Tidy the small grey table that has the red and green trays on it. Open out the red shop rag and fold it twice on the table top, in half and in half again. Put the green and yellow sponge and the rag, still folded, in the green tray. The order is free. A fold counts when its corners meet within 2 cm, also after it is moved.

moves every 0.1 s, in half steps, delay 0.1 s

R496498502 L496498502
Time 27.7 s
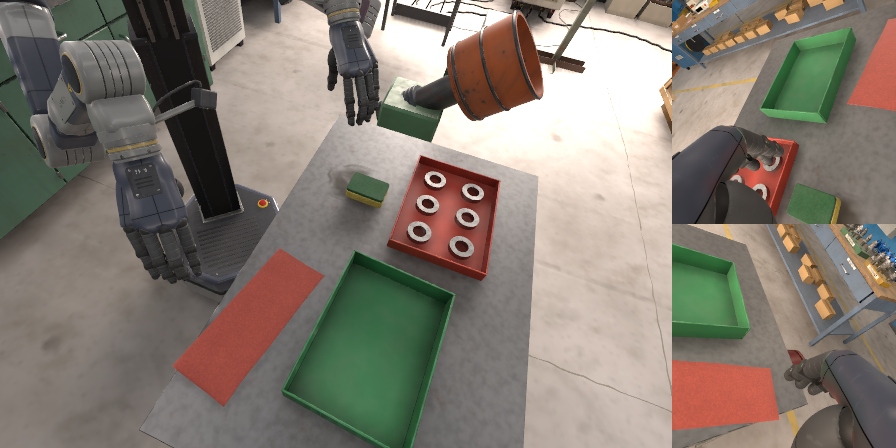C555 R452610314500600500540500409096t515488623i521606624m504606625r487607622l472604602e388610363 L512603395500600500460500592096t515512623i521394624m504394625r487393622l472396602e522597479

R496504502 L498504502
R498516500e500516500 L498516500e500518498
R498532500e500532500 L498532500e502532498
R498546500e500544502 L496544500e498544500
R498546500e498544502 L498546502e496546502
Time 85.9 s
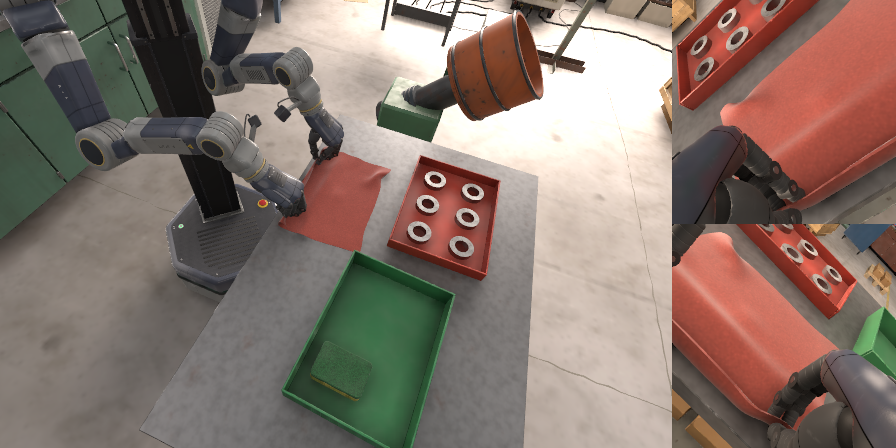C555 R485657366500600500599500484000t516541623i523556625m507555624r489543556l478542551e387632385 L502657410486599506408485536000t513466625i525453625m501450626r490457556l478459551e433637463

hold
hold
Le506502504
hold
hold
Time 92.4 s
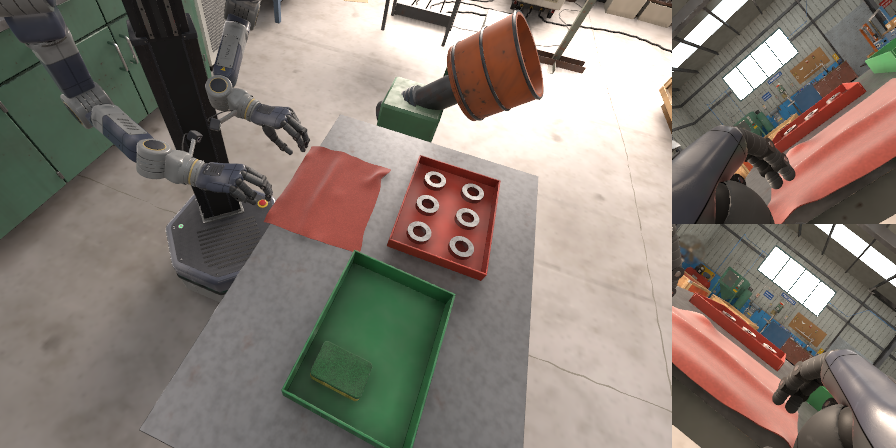C555 R467656373564576489575435488038t515520624i524573625m506574625r490540566l478540559e356641428 L485656417561576476429565527038t515480624i523427626m507426625r490460566l478460559e441614512

R498508498493514476500 L500508508491500476500
R498508496493514474500 L502508510489500474500
R500510496493514474500 L502510508489500476500
R502510496493516474500 L504510506491500476500
R510510494493514476500 L514510504491500476500
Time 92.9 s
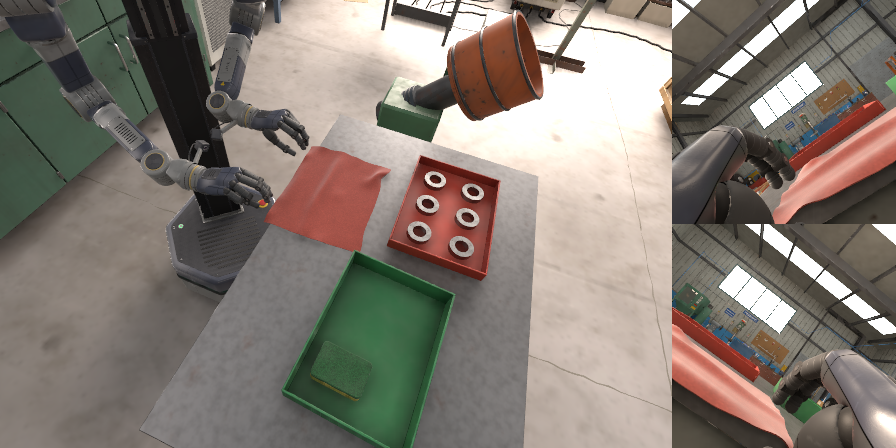C555 R468658372578558476556419484038t515520624i524573625m506574625r490540566l478540559e355639434 L487658419576558470446581521038t515480624i523427626m507426625r490460566l478460559e445618510

R522510487493512478500 L524512499491500480500
R531510483496508486500 L532512493496500488500
R533510483498504494500e521510463 L536510489
R524504489 L526506491
hold
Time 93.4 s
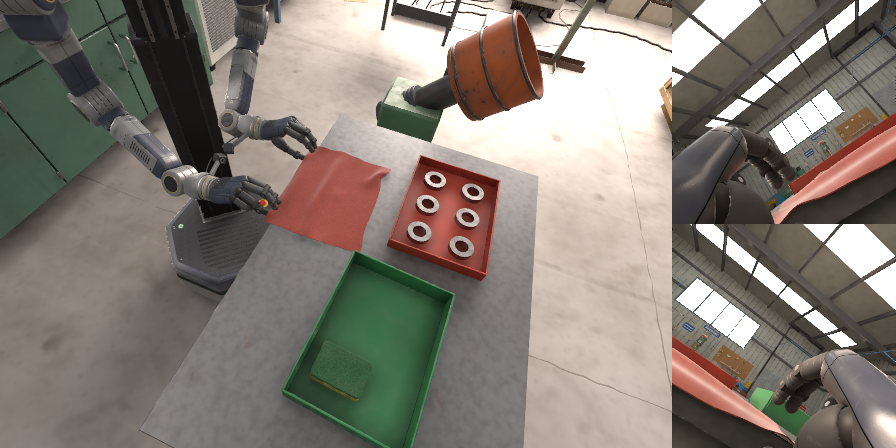C555 R475660368582547468544412483038t515520624i524573625m506574625r490540566l478540559e360641429 L494660417582547468456588517038t515480624i523427626m507426625r490460566l478460559e447622506

R500498502500500500500
hold
hold
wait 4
Rt500505500i500496500m500495500 Lt500496500i500506500m500505500
hold
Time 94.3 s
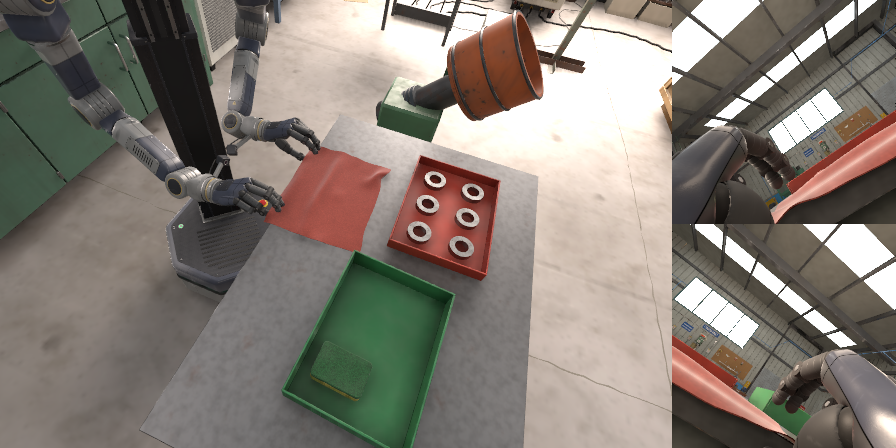C555 R476660368582547468544412483038t515520624i524573625m506574625r490540566l478540559e360641427 L495660417582547468456588517038t515480624i523427626m507426625r490460566l478460559e447622506

Rt500505500i500496500m500495500 Lt500496500i500506500m500505500
Rt500504500i500496500m500495500 Lt500497500i500506500m500505500
Rt500504500i500496500m500495500 Lt500497500i500506500m500505500
Rt500504500i500496500m500495500 Lt500497500i500506500m500505500
Rt500504500i500496500m500495500 Lt500497500i500506500m500505500
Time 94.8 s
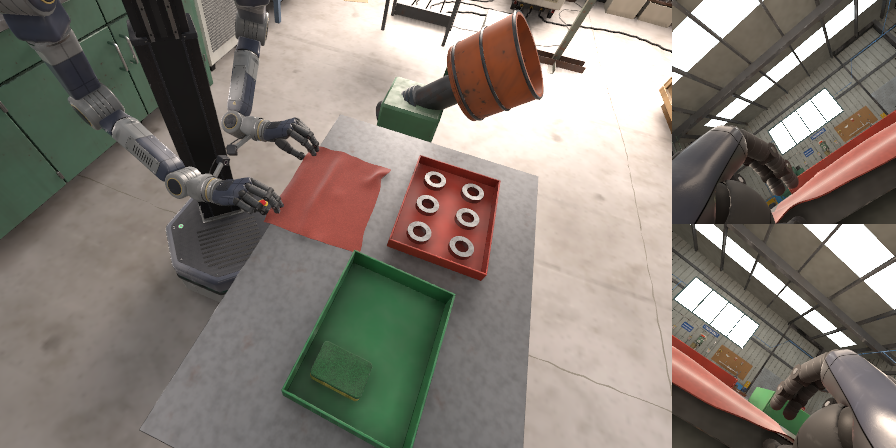C555 R476660368582547468544412483022t515528624i524566625m506565625r490540566l478540559e360641427 L495660417582547468456588517022t515474624i523437626m507435625r490460566l478460559e447622506

Rt500504500i500496500m500495500 Lt500496500i500506500m500505500
Rt500504500i500495500m500495500 Li500507499m500505500
Rt500504500i500495500m500495500 Lt499496500i500507499m500505500
Rt500505500i500495500m500495500 Lt499496500i500506500m500505500
Rt500505500i500495500m500494500 Lt500496500m500505500
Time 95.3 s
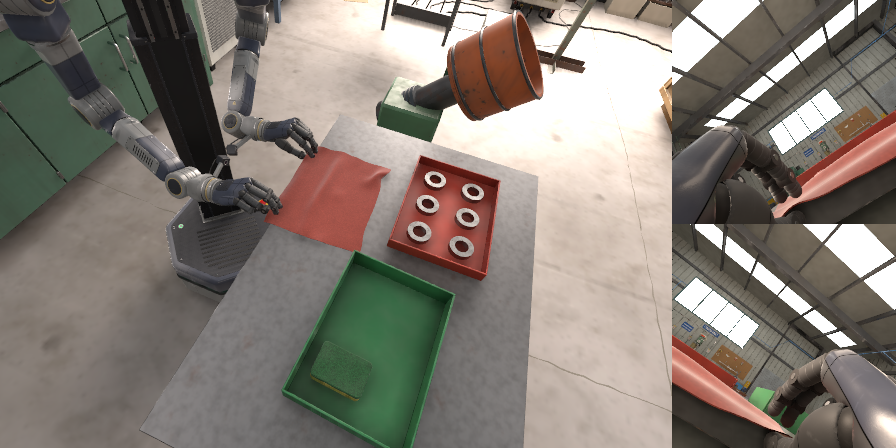C555 R476660368582547468544412483010t515534624i524559625m506558626r490540566l478540559e360641427 L495660417582547468456588517010t515469624i524446625m507442625r490460566l478460559e447622506

Rt500505500i500495500m500494500 Lt500496500i500503499m500506499
Rt500505500i500495500m500494500 Lt500495500i500505498m500506500
R500500500t500505500i500494500m500494500 Lt500495500m500505500
Rt500508499i500494499m500494499 Lt500495500m500505500
Rt500507499m500496498 Lt500493499m499502499
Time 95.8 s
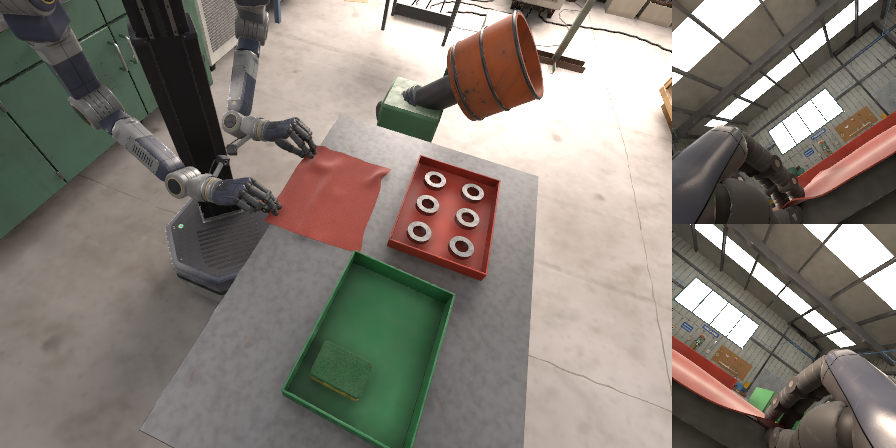C555 R476660367582547468544412483000t515537626i524553626m507552627r490540566l478540559e360641427 L495660417582547468456588517000t515465625i525450625m507449626r490460566l478460559e447622506

Rt500511496i498495498m499493496r500500499 Lt500495499i499501500m499504498
Rt501516495i497494498m498491495r500500497l501500498 Lt501490497i498503499m499507497r500500499l501500499
Rt501518494i497493497m498489495 Lt502487496i497506498m499509496r500500497l501500497
Ri498492497r500500497l501501497 Lt502485495m499509496
Rr500500497 Li498507497r500500497l501500497
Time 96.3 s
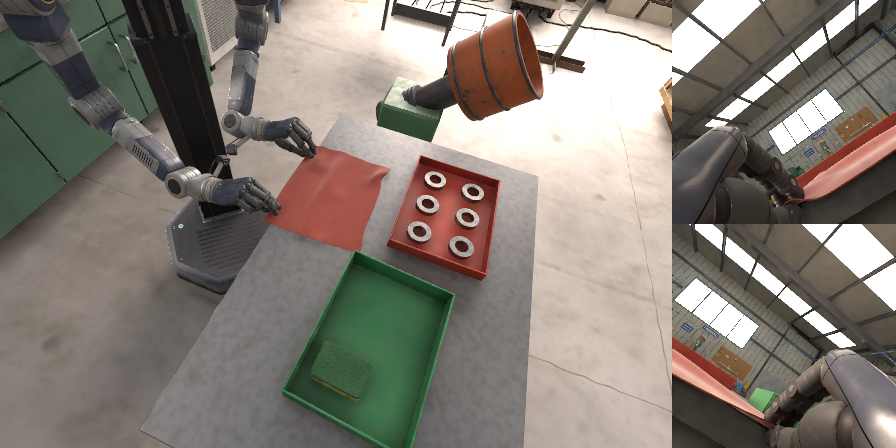C555 R476660368583547468543412483000t515538626i524551626m506551627r490540563l479540557e360641427 L495660417582547468456588517000t514463625i524450626m507450626r490460564l479460557e447622506

Rr500500497l500500498 Lr500500497
Rr500500497l500500498 Lr500500497l500500498
Rr500500497l500500498 Lr500500497l500500498
Rl500501498 L500502500500500500500r500500497l500500498
R496500500r500501498l500501498 L498500502l500499498
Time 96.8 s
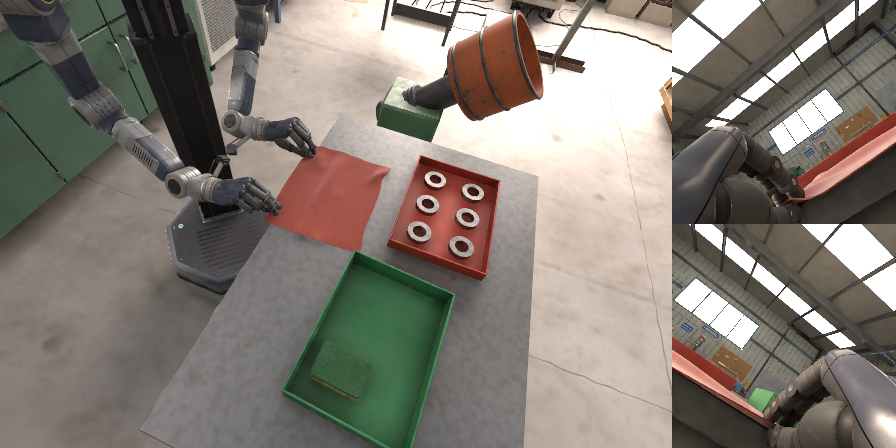C555 R476660368583547468543411483000t515538626i525551626m506551627r490540559l479540554e360641427 L495660417582547468456588517000t514463625i525451625m507450626r490460560l479460554e447622506

R492498500l500501498 L494498504r500499498l500499498
R490498502r499501498e505496520 L492496506
R488496504r499501499e505494524 L490496506l500499499
R490498504e503496518 L490498504r499499499
Rr500502499l500500499
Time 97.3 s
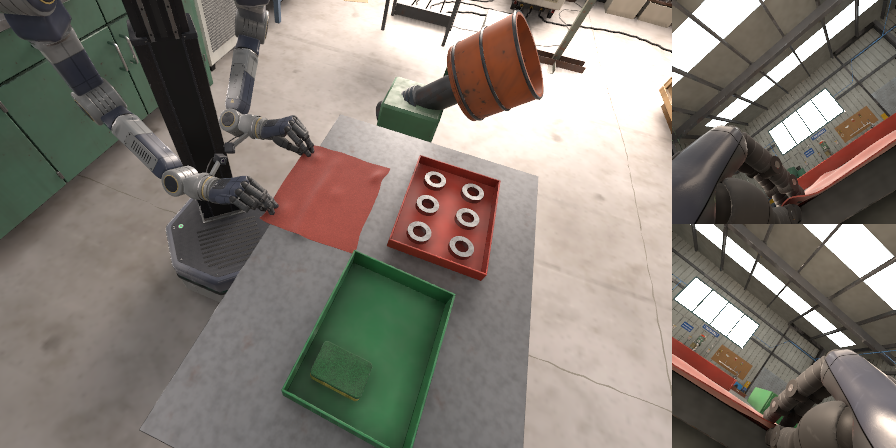C555 R473660368582547468544412483000t515538626i525551626m506550627r490542557l478542551e361640432 L493660418582547468456588517000t514463625i524451625m507450626r490459557l478459551e447621507

Lr499499499
Lr500498499
R498498500
R500476500502500506500 L500478502502500506500e490486512
R500448502504500514500 L500448502504500514500e485468528
R500446502505500516500 L500444502506500514500
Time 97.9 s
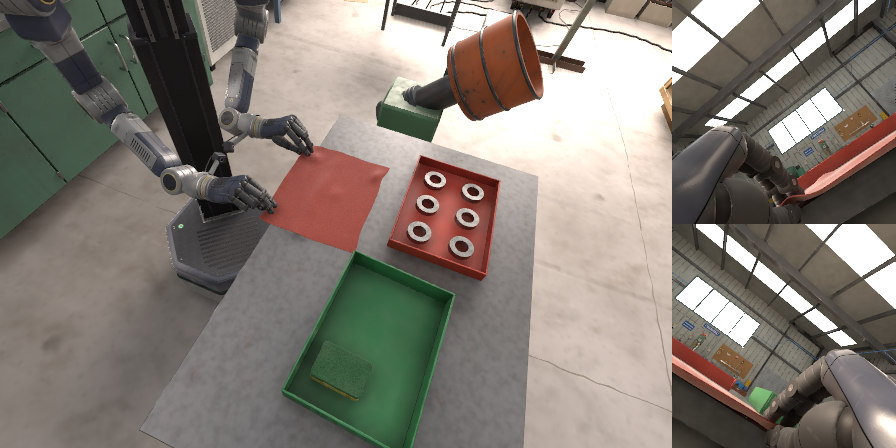C555 R474656368581550469547413482000t515538626i525551626m506550627r490543556l478542551e359640432 L493656418581550468453587518000t514463625i524451625m507450626r490457556l478458551e445618510

R500462500504500510500 L500460500504500510500
R500474498504500508500 L502474498502500508500
R502478498504500508500 L502478498502500508500
R502476500502500508500 L502478500502500508500
R502476500502500508500e491502476 L502476500502500506500
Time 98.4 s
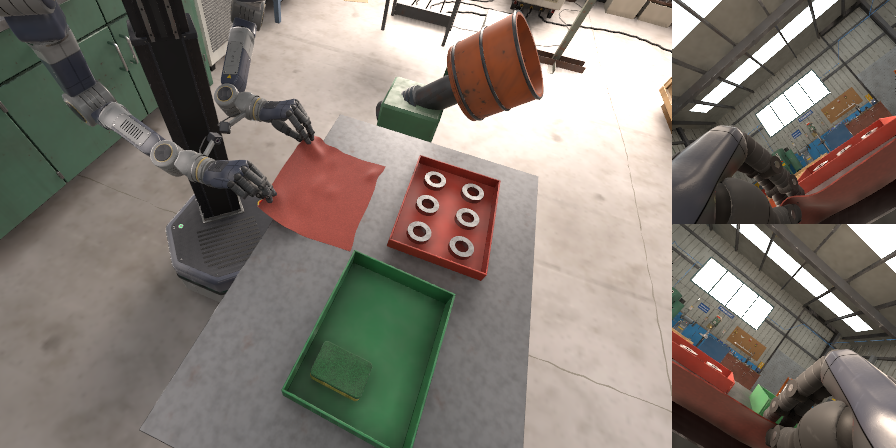C555 R474647368575559471555419479000t515538626i525551626m506550627r490543556l478542551e356641428 L493647418575559471445581521000t514463625i524451625m507450626r490457556l478458551e444614514

R504474502504500508500e495502478 L502476502504500506500
R504472502504498508500e504502486 L502476500504500508500
R502474498504500508500 L504476500502500510500
R504478498504500510500 L504476500502500510500
R504478498504500510500 L502476500504502510500
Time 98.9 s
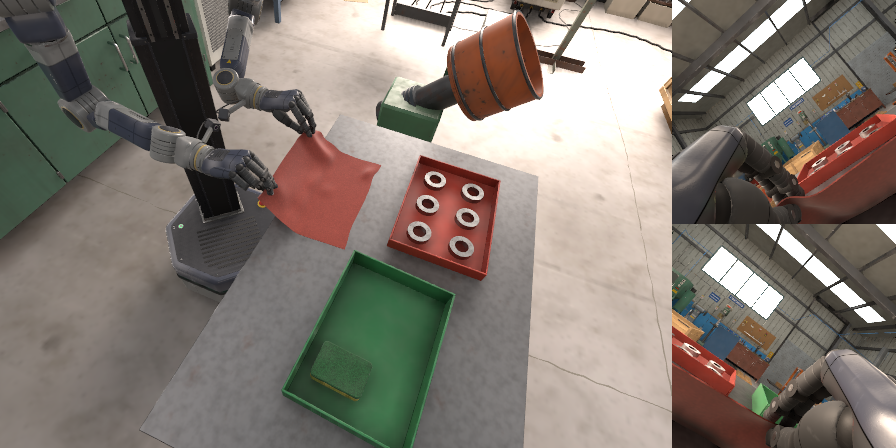C555 R475640368571566473561424477000t515538626i525551626m506550627r490543556l478542551e357641424 L494641418570566473438575523000t514463625i525451625m507450627r490457556l478458551e442610516

R502476498504500510500 L502474500504502508500
R500480498502502508500 L502478500502500506500
hold
hold
hold
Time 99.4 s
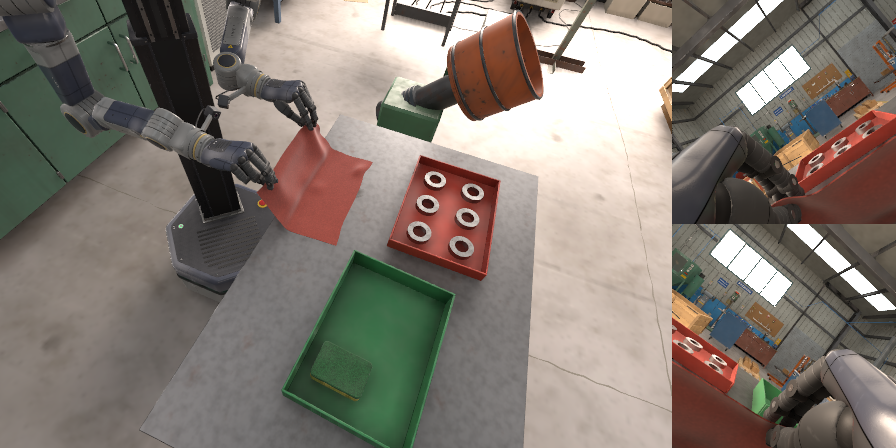C555 R475636368566570474566429475000t514538626i525551626m506550627r490543556l478542551e358642421 L494636418566570474434571526000t514462625i525451625m507450627r490457556l478458551e442609516

L500500502500500500500
hold
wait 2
R528502493506498514500 L526502491506498514500
R554506484511498528500 L551506482511498528500
R561508474513502534500 L561508478513500534500
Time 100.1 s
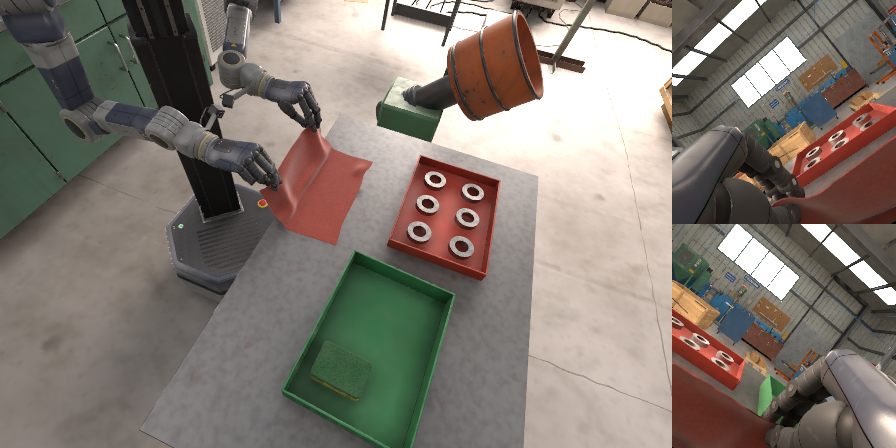C555 R479637367561576477571435473000t514538626i525551626m506550627r490543556l478542551e360642416 L498637417561576477429565527000t514462625i525451625m507450627r490457556l478458551e440610515

R561510476513502534500 L561510478513500534500
R557510480513500532500 L557510480511500534500
R556514484513500532500 L551514482511502534500
R552518484513500534500 L548520484513502534500
R550522484513500534500 L546524485513502534500
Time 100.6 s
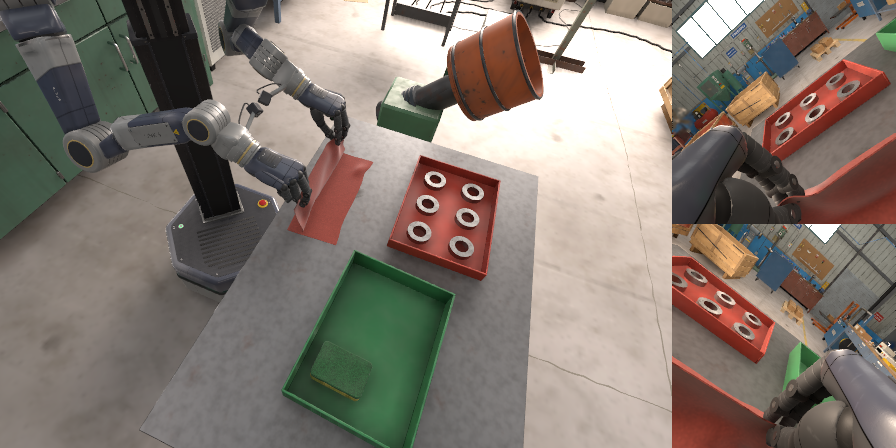C555 R496642361530595489588467466000t514538626i525551626m506550627r490543556l478542551e384632381 L515643411531594488412533533000t514462625i525450625m507450627r490457556l478458551e440631491

R548524484511500534500 L543526483513502534500
R546526485511500532500 L542528485513500534500
R542530485513500532500 L540530485513500534500
R540532487513500532500 L538532487513502534500
R536530489511500530500 L536530489511500530500
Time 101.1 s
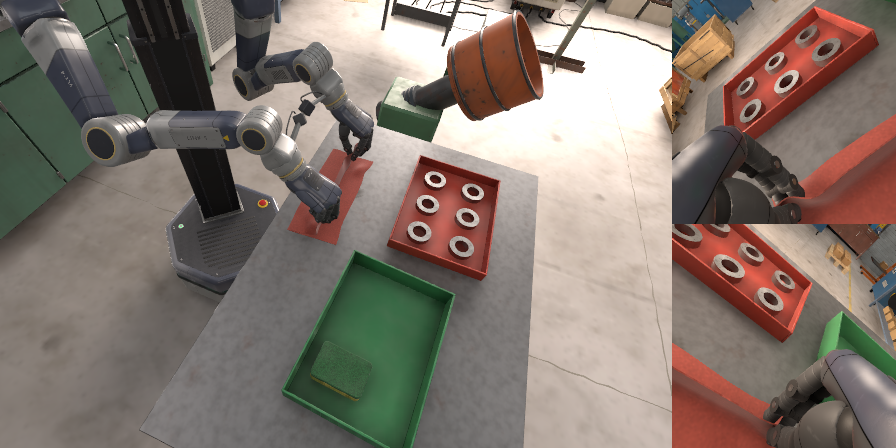C555 R506650357502600499593498464000t514539626i525551626m506550627r490543556l478542551e402618374 L525650407502600499407502536000t514462625i525450625m507450627r490457556l478458551e451641468

R532530489509500528500 L532528491511500526500
R522524491507500520500 L522520493509500520500
R506510498504500510500 L508508498502500510500
L498500500500500502500
hold
